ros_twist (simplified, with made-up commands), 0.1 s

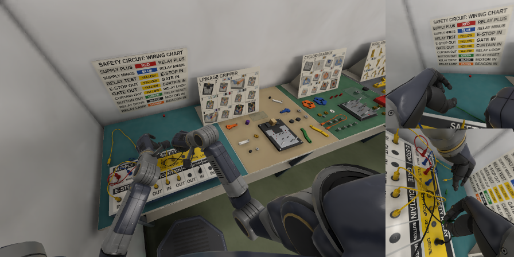R 448 -30 120, 15 -11 -98, 59 81 0, 1, tips 15 40 124, 24 53 125, 5 59 126, -10 43 56, -22 42 51. L 503 88 146, 55 -31 -78, -76 -57 -31, 13, tips 15 -27 124, 15 -66 125, 6 -44 74, -10 -40 66, -21 -39 60. Base. Head -11 52. Camera 106 -14 708, 61 -12 -78, -19 -98 0

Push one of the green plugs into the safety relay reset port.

right_twist: {linear: {x: -0.001, y: -0.003, z: -0.082}, angular: {x: 0.00, y: -0.05, z: -0.01}}
right_gripper: {position: 0.000}
right_thumb: {thumb_x: -0.005, thumb_y: -0.015, thumb_z: 0.010}
right_index: {index_x: 0.006, index_y: 0.011, index_z: 0.003}
right_middle: {middle_x: 0.010, middle_y: 0.016, middle_z: 0.010}
right_ring: {ring_x: 0.000, ring_y: 0.000, ring_z: 0.000}
right_little: {little_x: 0.000, little_y: 0.000, little_z: 0.000}
left_twist: {linear: {x: 0.050, y: 0.042, z: 0.003}, angular: {x: 0.40, y: 0.08, z: -0.55}}
left_gripper: {position: 0.013}
left_thumb: {thumb_x: 0.000, thumb_y: 0.000, thumb_z: 0.000}
left_index: {index_x: 0.000, index_y: 0.000, index_z: 0.000}
left_middle: {middle_x: 0.000, middle_y: 0.000, middle_z: 0.000}
left_ring: {ring_x: 0.000, ring_y: 0.000, ring_z: 0.000}
left_little: {little_x: 0.000, little_y: 0.000, little_z: 0.000}
cmd_vel: {linear: {x: 0.000, y: 0.000}, angular: {z: 0.00}}
head: {pan: 0.00, tilt: 0.00}
